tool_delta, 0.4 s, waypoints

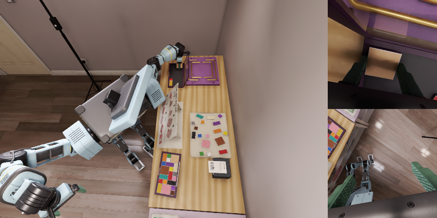R -438 780 42, 0 100 0, -73 0 -69, 110. L 56 1277 1245, 0 100 0, -6 0 -100, 58. Base. Camera 1310, -6 86 51, 100 7 0

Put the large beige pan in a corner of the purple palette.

R500500499 L511501501501500500496 B500500500
